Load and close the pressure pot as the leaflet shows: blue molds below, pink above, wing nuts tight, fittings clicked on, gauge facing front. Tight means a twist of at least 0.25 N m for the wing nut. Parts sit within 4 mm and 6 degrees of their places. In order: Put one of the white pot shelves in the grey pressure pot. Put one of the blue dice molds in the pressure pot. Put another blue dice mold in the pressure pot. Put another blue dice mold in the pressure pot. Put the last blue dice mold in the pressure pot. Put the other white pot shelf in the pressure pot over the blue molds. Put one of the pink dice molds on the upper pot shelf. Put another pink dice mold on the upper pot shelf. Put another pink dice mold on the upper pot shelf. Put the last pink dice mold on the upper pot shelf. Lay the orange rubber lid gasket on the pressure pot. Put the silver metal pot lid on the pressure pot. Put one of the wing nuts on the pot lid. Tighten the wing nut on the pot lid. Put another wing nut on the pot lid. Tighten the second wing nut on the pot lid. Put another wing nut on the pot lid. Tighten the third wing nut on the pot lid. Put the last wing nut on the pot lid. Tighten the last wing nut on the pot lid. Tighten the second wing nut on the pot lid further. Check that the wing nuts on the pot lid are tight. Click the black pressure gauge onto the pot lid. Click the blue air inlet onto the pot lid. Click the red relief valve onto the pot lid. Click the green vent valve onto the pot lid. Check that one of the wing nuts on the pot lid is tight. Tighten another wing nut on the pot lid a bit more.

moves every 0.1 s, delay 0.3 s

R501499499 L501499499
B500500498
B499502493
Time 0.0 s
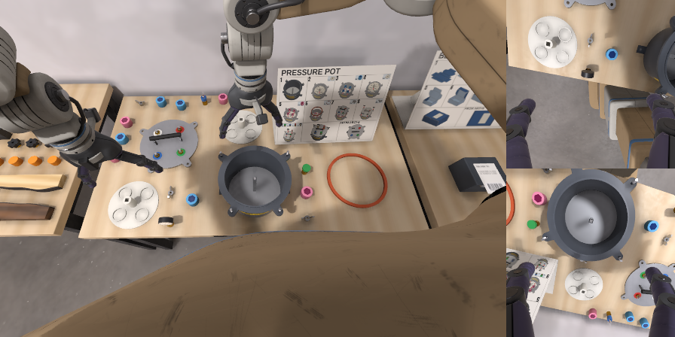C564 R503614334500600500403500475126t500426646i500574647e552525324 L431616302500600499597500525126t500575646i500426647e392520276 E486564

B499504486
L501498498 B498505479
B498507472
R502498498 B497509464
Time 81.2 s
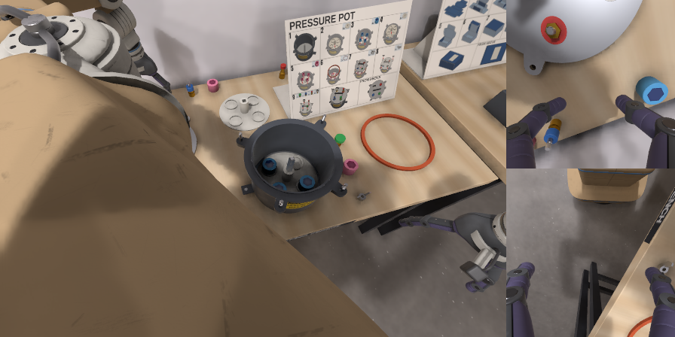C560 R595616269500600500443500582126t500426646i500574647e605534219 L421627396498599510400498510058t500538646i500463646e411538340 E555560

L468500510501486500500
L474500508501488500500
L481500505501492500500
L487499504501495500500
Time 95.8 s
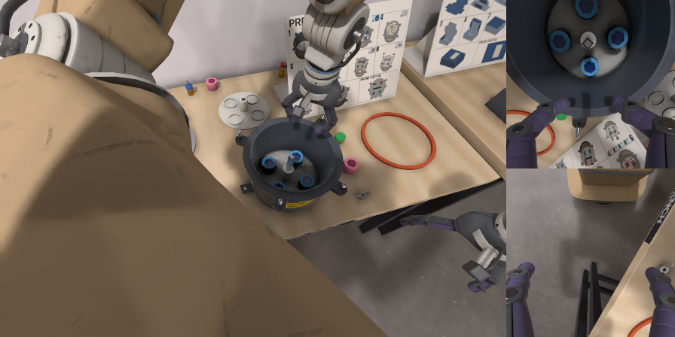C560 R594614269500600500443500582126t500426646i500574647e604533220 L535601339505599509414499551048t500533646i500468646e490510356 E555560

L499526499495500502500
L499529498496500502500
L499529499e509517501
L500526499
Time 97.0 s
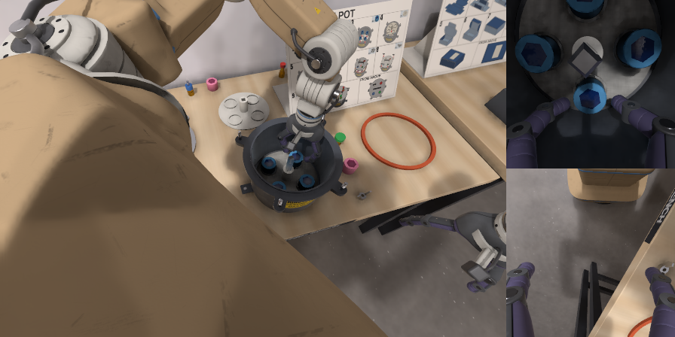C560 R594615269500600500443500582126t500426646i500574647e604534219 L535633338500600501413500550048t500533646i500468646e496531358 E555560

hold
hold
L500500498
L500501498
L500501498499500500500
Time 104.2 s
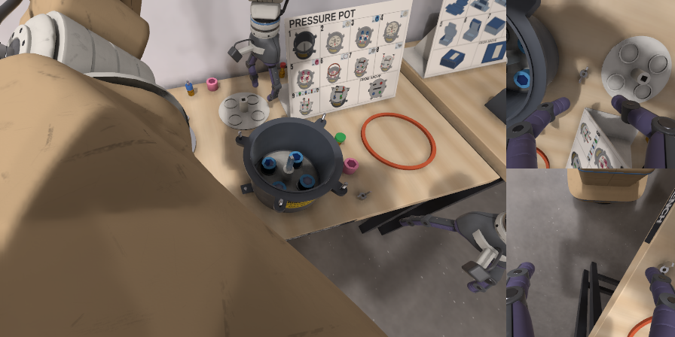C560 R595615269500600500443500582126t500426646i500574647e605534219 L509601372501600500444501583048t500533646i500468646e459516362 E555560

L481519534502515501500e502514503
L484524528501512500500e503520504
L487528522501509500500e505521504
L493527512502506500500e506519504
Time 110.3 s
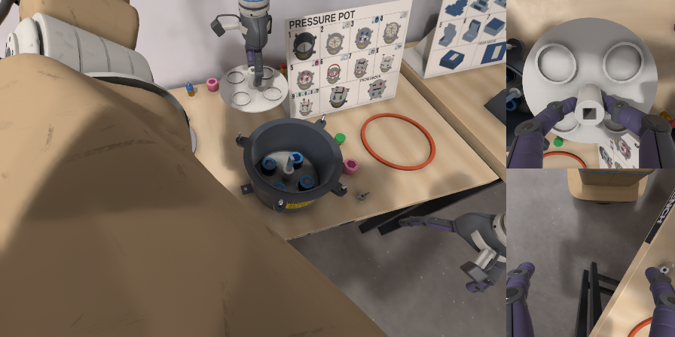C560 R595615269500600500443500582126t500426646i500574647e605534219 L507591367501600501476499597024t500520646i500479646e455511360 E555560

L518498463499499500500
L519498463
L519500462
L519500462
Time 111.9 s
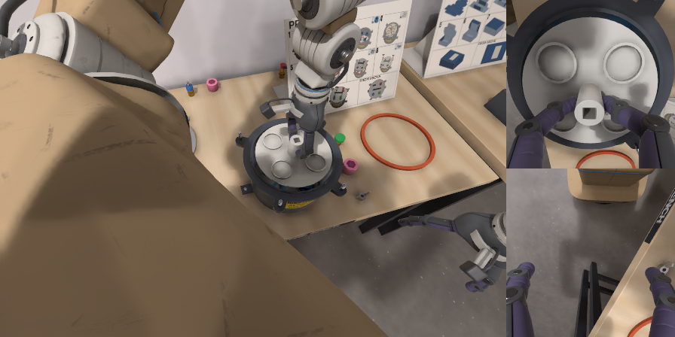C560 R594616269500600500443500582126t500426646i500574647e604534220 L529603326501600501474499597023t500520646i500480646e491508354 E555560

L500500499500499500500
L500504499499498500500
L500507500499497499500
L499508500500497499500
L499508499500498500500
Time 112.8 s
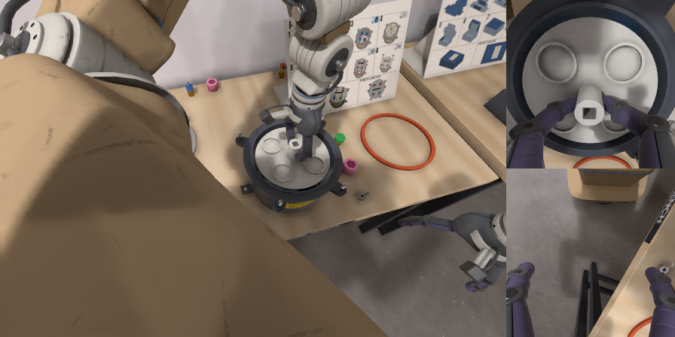C560 R594616269500600500443500582126t500426646i500574647e604534220 L529608326501600500470501595023t500520646i500480646e492512356 E555560

L499515499
L499517499
L499518499
L499516499
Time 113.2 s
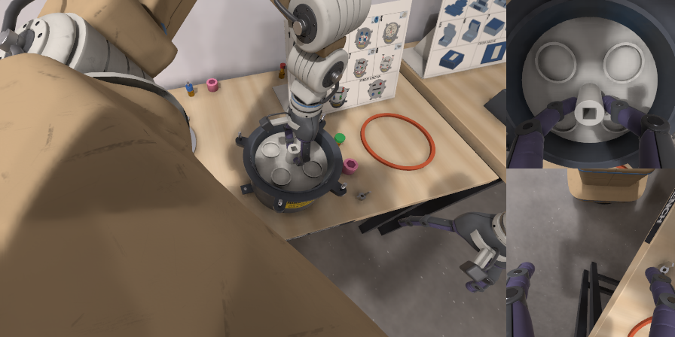C560 R594616269500600500443500582126t500426646i500574647e604534220 L529613326501600499470501595023t500519646i500480646e493517357 E555560

L499513498
L499508498
hold
hold
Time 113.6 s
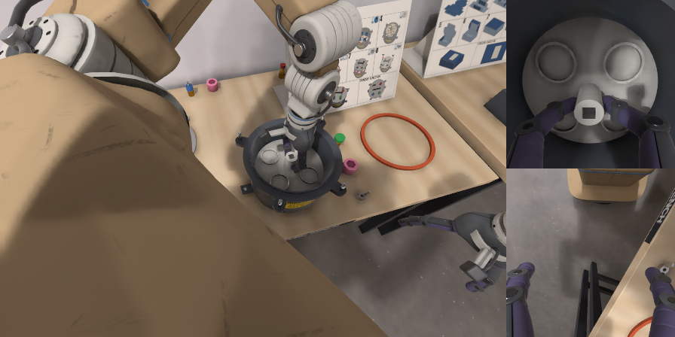C560 R594616269500600500443500582126t500426646i500574647e604534220 L528621326501600500470501595023t500519646i500479646e495521357 E555560

hold
Lt500488496i500519493
Lt500496499i500507498
Lt500501500i500499500
Lt500503500i500497500
Lt500505500i500495500
Lt500509500i500492500
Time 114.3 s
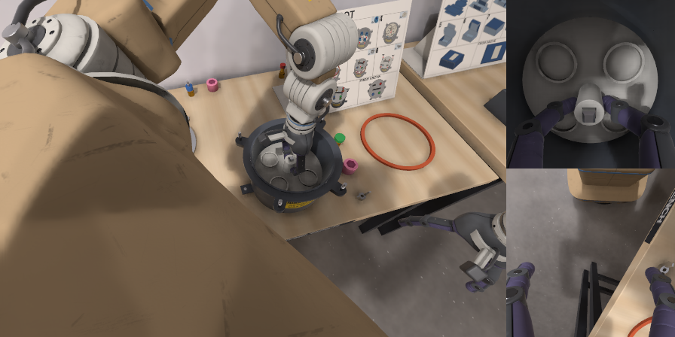C560 R594616269500600500443500582126t500426646i500574647e604534220 L528623326501600500470501595025t500520646i500479646e496523357 E555560

L500499499t500507500
Li500497500
hold
hold
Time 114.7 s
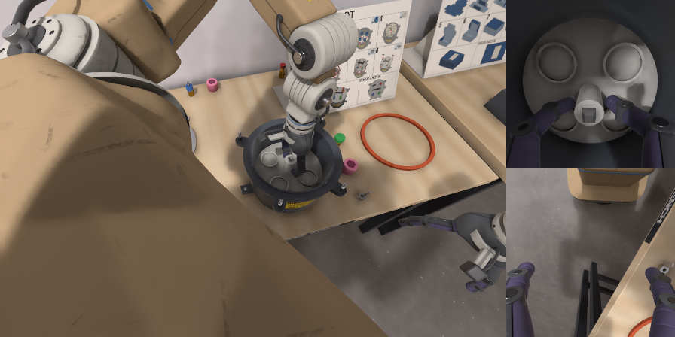C560 R594616269500600500443500582126t500426646i500574647e604534220 L528623326501600500470501595038t500528646i500473647e496523357 E555560

L499493498
L499487498
L500480499
L500475499
L499470499
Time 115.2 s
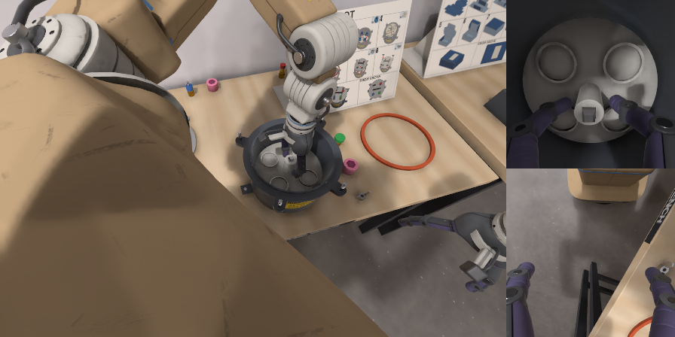C560 R594616269500600500443500582126t500426646i500574647e604534220 L528622326501600500470501595043t500530646i500471647e495523357 E555560

L499466499
L499468499
L500473498
L500480498e497486495
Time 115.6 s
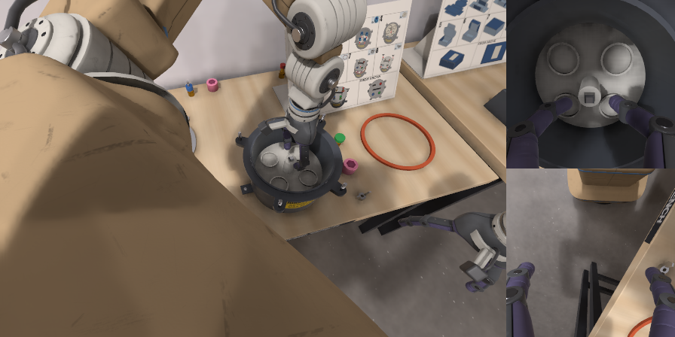C560 R594616269500600500443500582126t500426646i500574647e604534220 L528612326502600500470501595043t500530646i500471647e492516357 E555560

L500486498
L500492498
hold
hold
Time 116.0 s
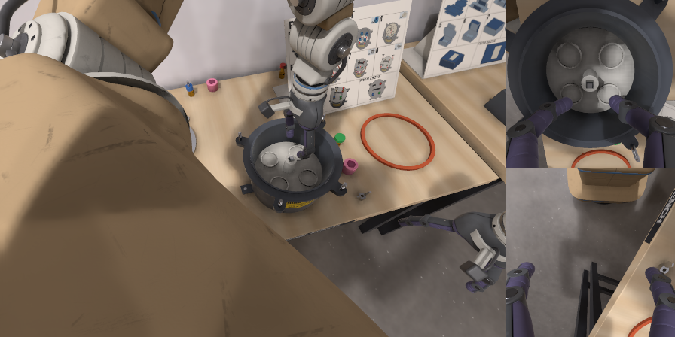C560 R595616269500600500443500582126t500426646i500574647e604534220 L528600326502600500470501595043t500530646i500471647e488507355 E555560

hold
L504498500500498500500t500507500i500493500
L510498501500495500500
L517499501501492500500
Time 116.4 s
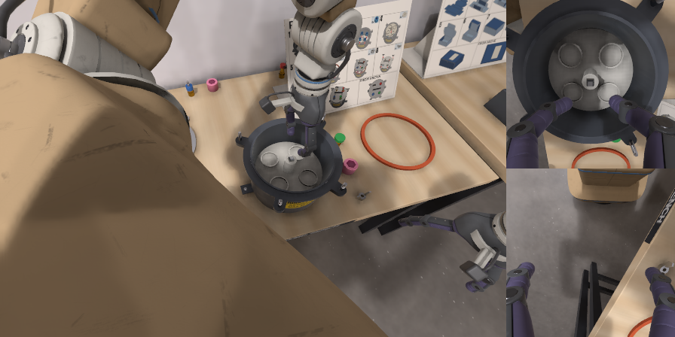C560 R594615269500600500443500582126t500426646i500574647e604534220 L528599326501600500470501595043t500530646i500471647e488507355 E555560

L523500501501490500500
L530499503500488500500
L536498505500485500500
L539498507500483499500
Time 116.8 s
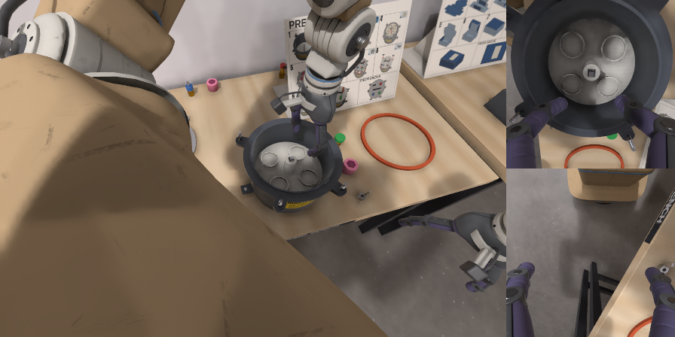C560 R595615269500600500443500582126t500426646i500574647e604534220 L535600327501600500459500591056t500536646i500464647e493508353 E555560

L541498508501483499500
L541498508501483500500
L541499507501482499500e531505477
L540503507501482499500
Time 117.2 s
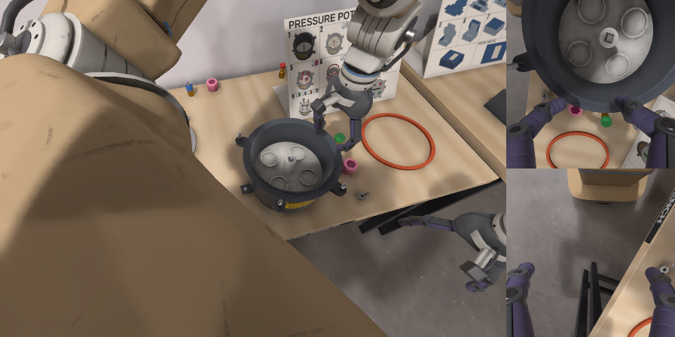C560 R594615269500600500443500582126t500426646i500574647e604534220 L552599331500600500439500579056t500537646i500464647e504510348 E555560

L537509506501483499500
L529522504501486499500
L522535501501489499500
L514540500501493499500
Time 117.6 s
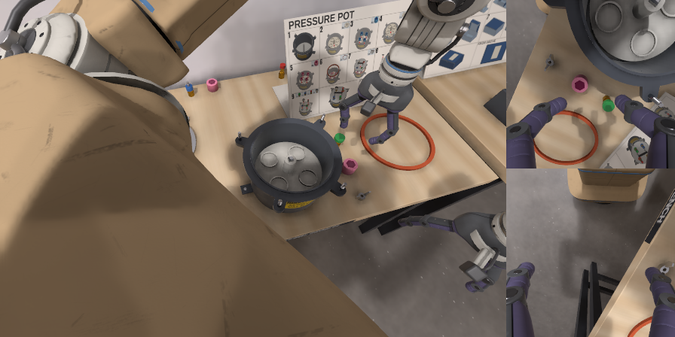C560 R594616269500600500443500582126t500426646i500574647e604534220 L569602334499600500420499560056t500537646i500464647e518514337 E555560

L508539499501496499500
L502533499
L499528499
L497520500
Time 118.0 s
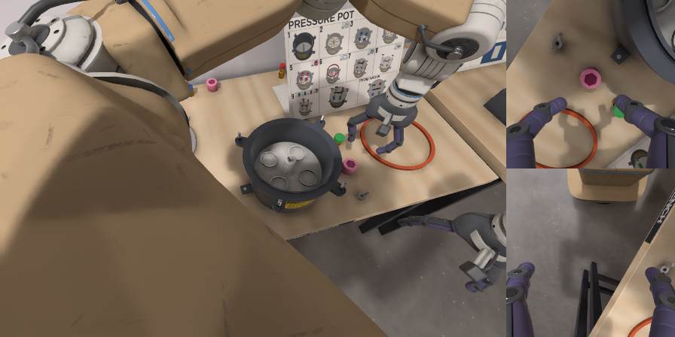C560 R594616269500600500443500582126t500426646i500574647e604534220 L577618335499600500414499550056t500537646i500464647e526527331 E555560

L497513500
L498505500
hold
hold
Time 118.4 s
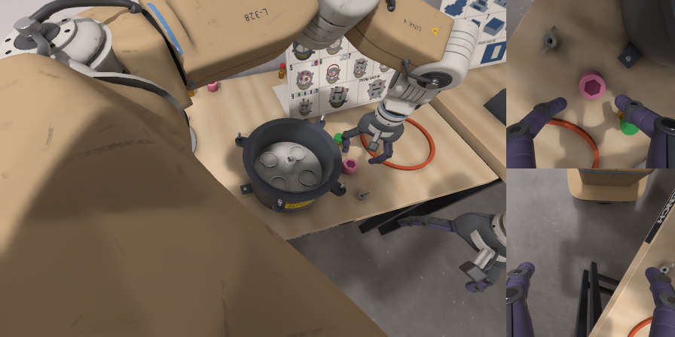C560 R594616269500600500443500582126t500426646i500574647e604534220 L577628335500600501414499550056t500537646i500464647e527534330 E555560

hold
hold
L498499499
L497499499
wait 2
L498498499
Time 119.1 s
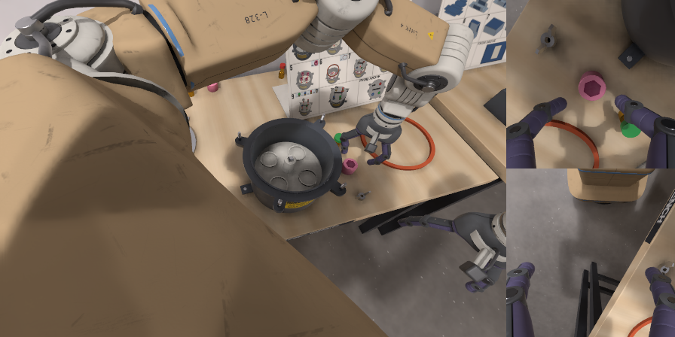C560 R594616269500600500443500582126t500426646i500574647e604534220 L577628335500600501414500550056t500537646i500464647e526534331 E555560

hold
L498499499
L497503499
L497508499
L497514499
L498517499
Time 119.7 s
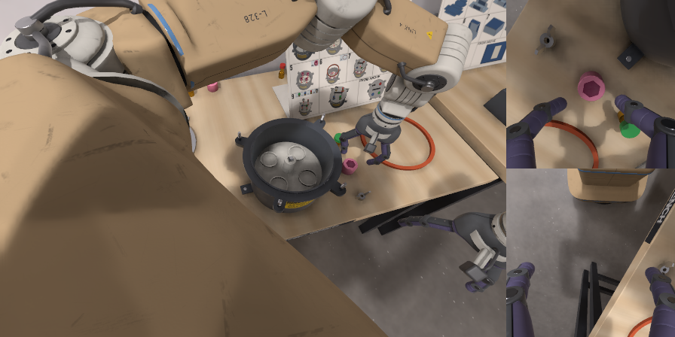C560 R594616269500600500443500582126t500426646i500574647e604534220 L576628335500600501414500550056t500537646i500464647e526534331 E555560

L497519499
L497518498500500499500
L498514498
L498509498
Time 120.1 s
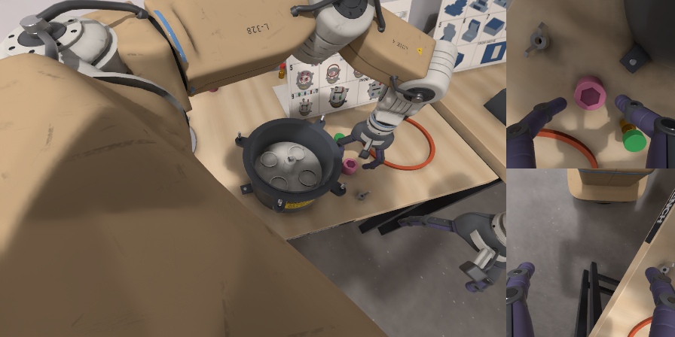C560 R594616269500600500443500582126t500426646i500574647e604534220 L576636335500600501414499550056t500537646i500464647e527540330 E555560

L498504498
hold
hold
L499499500
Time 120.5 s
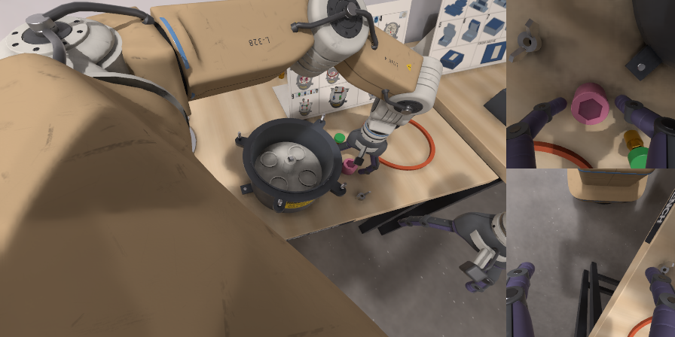C560 R594616269500600500443500582126t500426646i500574647e604534220 L576641334500600501414500550056t500537646i500464647e527544329 E555560

hold
hold
L499498499
hold
hold
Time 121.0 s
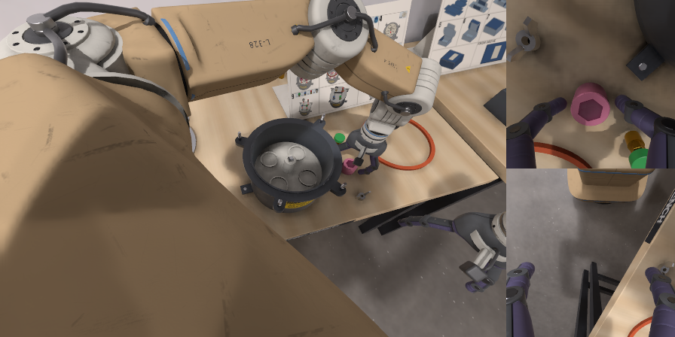C560 R594616269500600500443500582126t500426646i500574647e604534220 L576642335501600501414500550056t500537646i500464647e527544329 E555560

Lt500495500i500505500
hold
Lt500495500i500505500
Lt500495500i500505500
Lt500495500i500505500
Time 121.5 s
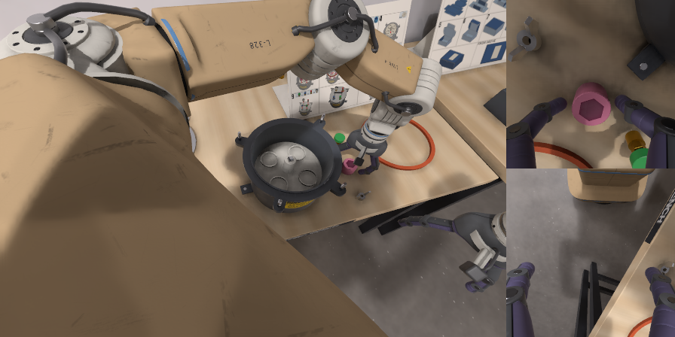C560 R594616269500600500443500582126t500426646i500574647e604534220 L576642335501600501414500550052t500534646i500466647e527544328 E555560

Lt500495500i500505500
Lt500495500i500505500
Lt500498499i500503499
Lt500493498i500510497
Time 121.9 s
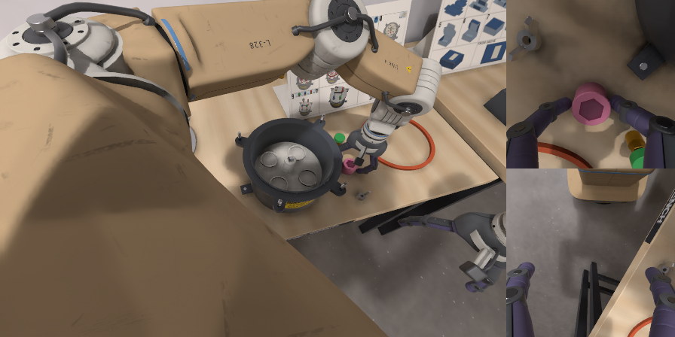C560 R594616269500600500443500582126t500426646i500574647e604534220 L576642335501600501414500550042t500529646i500471647e527544328 E555560

Lt500488496i500518494
Lt500486496i500520494
Lt500486496
hold
hold
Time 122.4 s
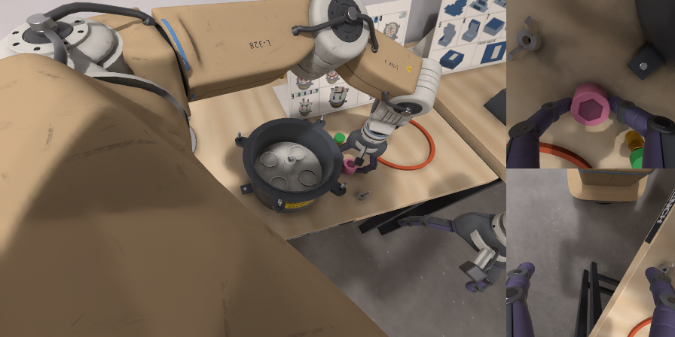C560 R594616269500600500443500582126t500426646i500574647e604534220 L576642335501600501414500550036t500526646i500474646e527544328 E555560

L498492499
L498485499
L497478499
L497471500
L497463501
L497457500
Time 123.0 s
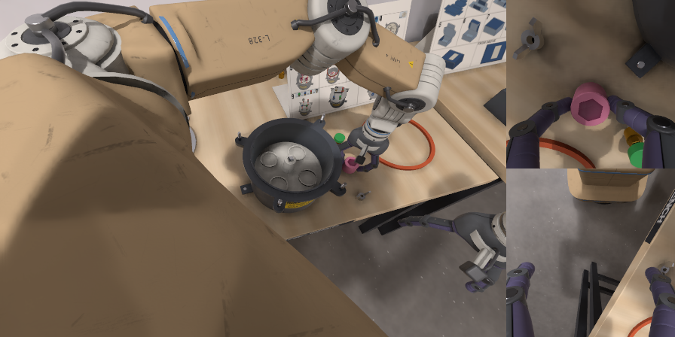C560 R594616269500600500443500582126t500426646i500574647e604534220 L576638335501600501414500550036t500526646i500474646e526540330 E555560

L496452500
L494450499
L491452497
L485455494e488467504
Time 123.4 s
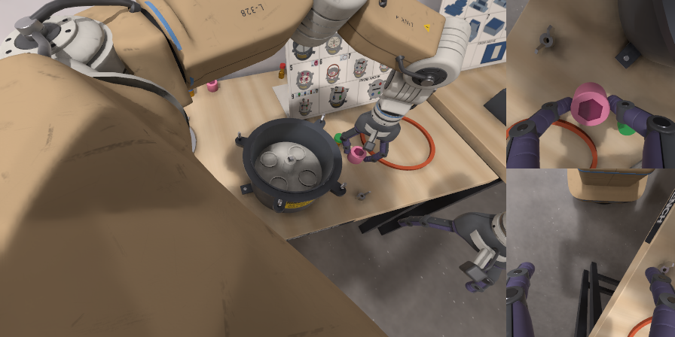C560 R594616269500600500443500582126t500426646i500574647e604534220 L576622335501600501414500550036t500526646i500474646e524528334 E555560

L472470489e481472513
L460484484e474479520
L455494481e473485520
L454499481e476492517
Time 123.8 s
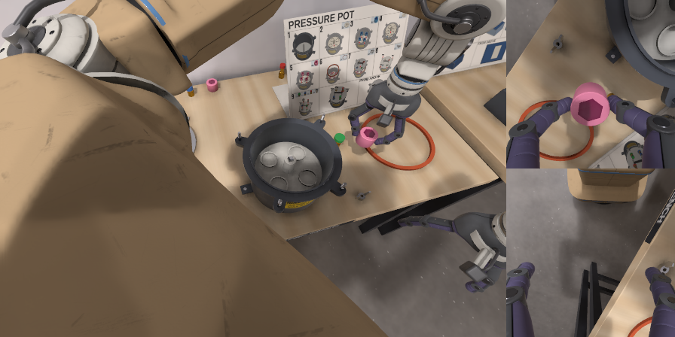C560 R594616269500600500443500582126t500426646i500574647e604534220 L571602334501600501414501550036t500526646i500474646e516515339 E555560

L454500480e478497516
L454500480e480499514
L454499481500499501500e481498512
L452499480e482498510
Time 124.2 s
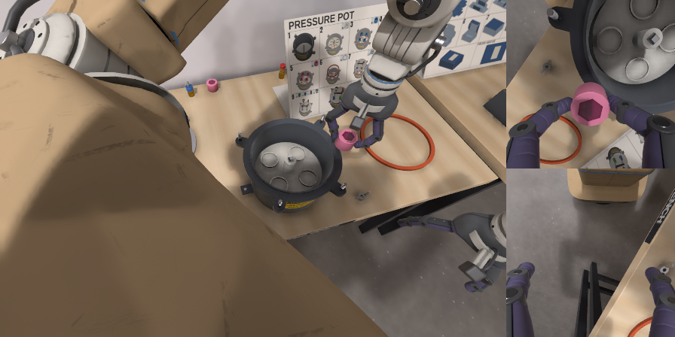C560 R594616269500600500443500582126t500426646i500574647e604534220 L555601327502600501414501550036t500526646i500474646e507511346 E555560

L454499479
L457501480
L467511484
L478522488
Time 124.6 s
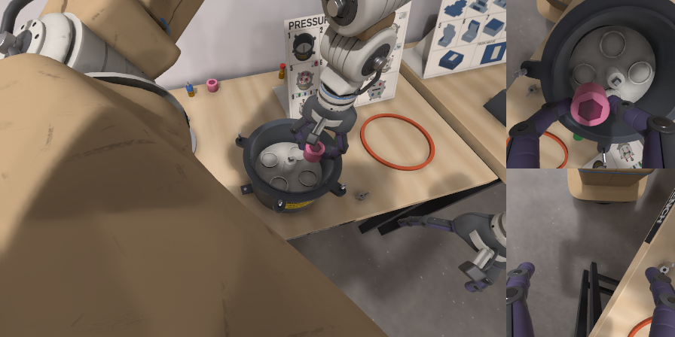C560 R594616269500600500443500582126t500426646i500574647e604534220 L533601319502600502413500550036t500526646i500474646e497509352 E555560

L489526493
L496527496
L498527498
L498525498
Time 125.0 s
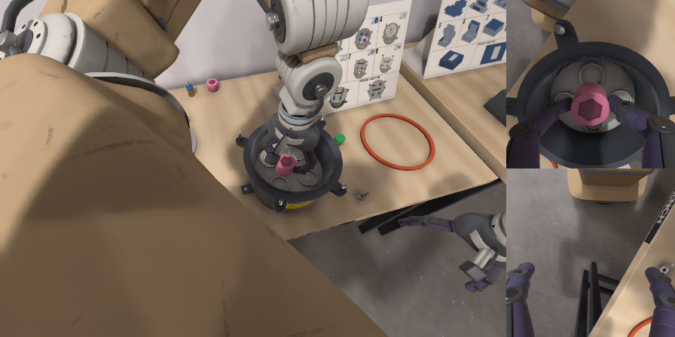C560 R595616269500600500443500582126t500426646i500574647e605534220 L521607313501600502413500550036t500526646i500474646e499515354 E555560

L498519499e505515500
L499512499
L500505499
hold
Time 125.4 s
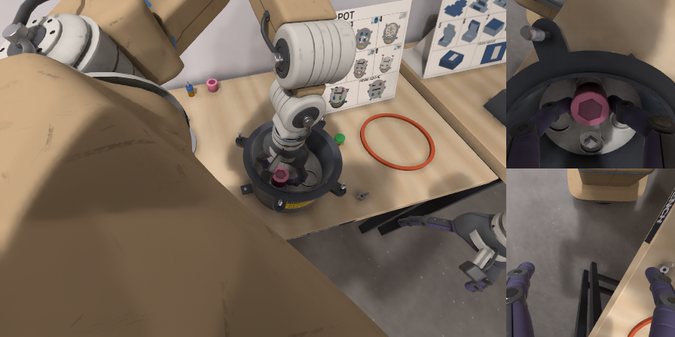C560 R594616269500600500443500582126t500426646i500574647e604534220 L520619313500600501413500550036t500526646i500474646e502524354 E555560

hold
hold
hold
hold
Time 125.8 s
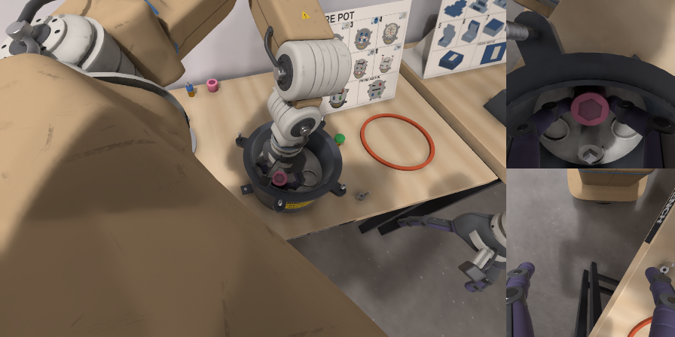C560 R595616269500600500443500582126t500426646i500574647e604534220 L520622313501600501413500550036t500526646i500474646e502526354 E555560

L501498498
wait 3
L500500499
L501502500
L501503501
L500502501
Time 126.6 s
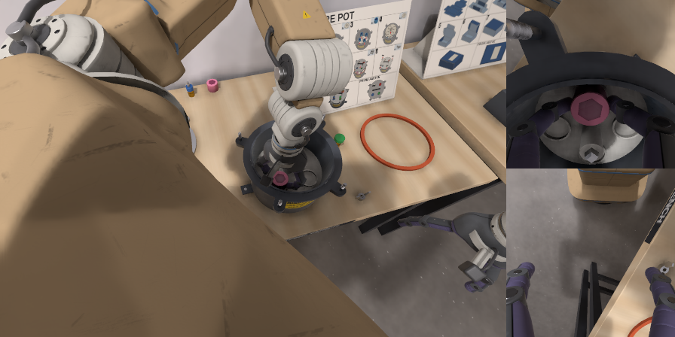C560 R595616269500600500443500582126t500426646i500574647e604534220 L520622313501600501413500550036t500526646i500474646e503526354 E555560

L500502500
L500503499
L499503499
L499503499
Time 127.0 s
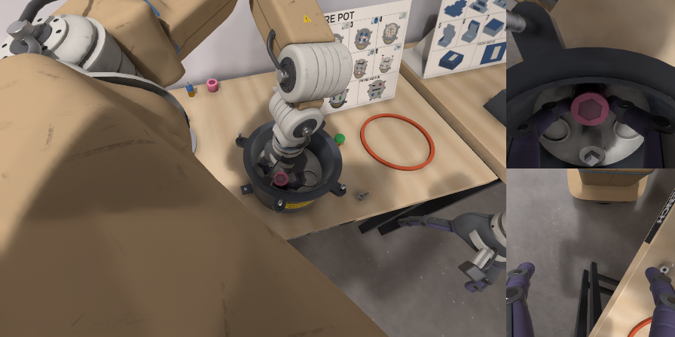C560 R594616269500600500443500582126t500426646i500574647e604534220 L521624314501600501413500550036t500526646i500474646e502527354 E555560

L499502499
hold
hold
L499499499
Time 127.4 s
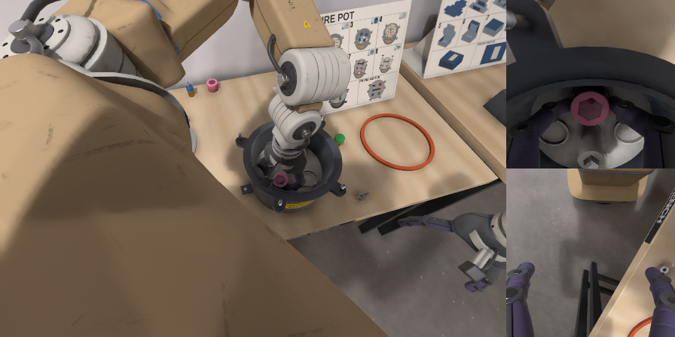C560 R595616269500600500443500582126t500426646i500574647e604534220 L521626314500600501413500550036t500526646i500474646e503529354 E555560

L499499498
hold
L499499498
hold
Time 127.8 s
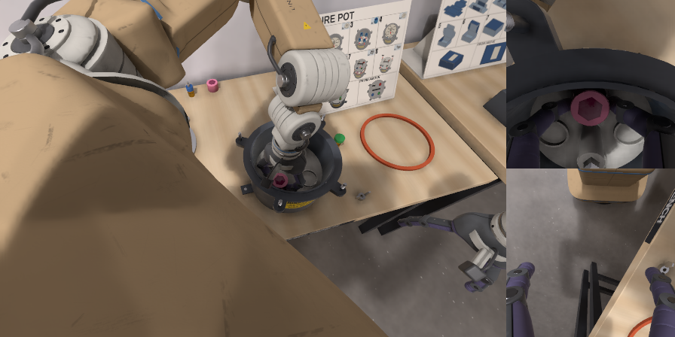C560 R595616269500600500443500582126t500426646i500574647e604534220 L521626313501600501413500550036t500526646i500474646e503529354 E555560

hold
Lt500490497i500515496
Lt500497499i500505499
Lt500501500i500499500
Lt500503500i500497500
Lt500505500i500495500
hold
Lt500503500i500498500
Li500499500
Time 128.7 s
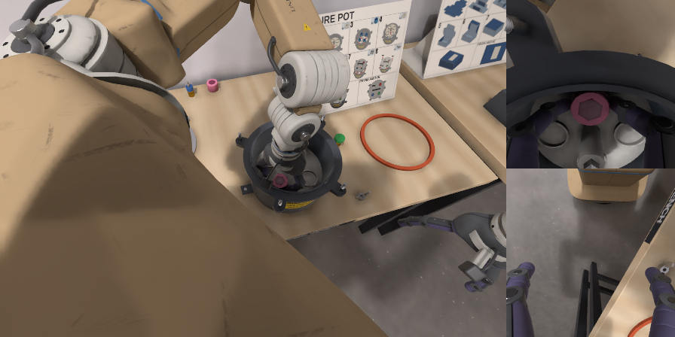C560 R595616269500600500443500582126t500426646i500574647e604534220 L520626313501600501413500550041t500529646i500471646e503529354 E555560

Lt500501500
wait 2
L499493499
L499487499
L499480498
L499474498
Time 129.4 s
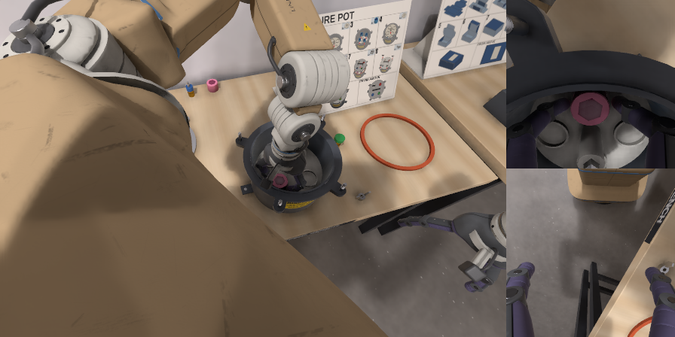C560 R595616269500600500443500582126t500426646i500574647e604534220 L520626313500600501413500550048t500533646i500468646e503529354 E555560

L500469498
L500465499
L500467500
L500472499
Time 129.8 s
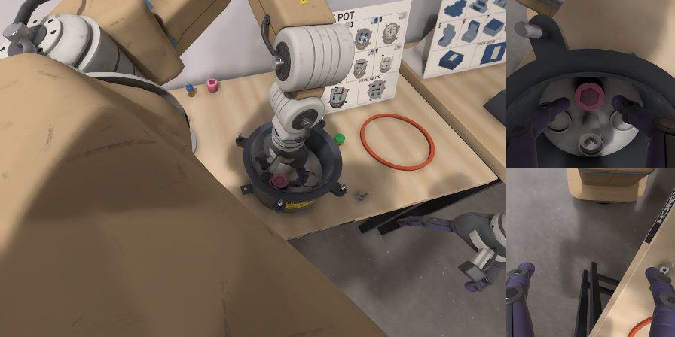C560 R595616269500600500443500582126t500426646i500574647e604534220 L520615313501600501413500550048t500533646i500468646e500520354 E555560

L500478499e492482497
L500484499e494487497
hold
L500497498
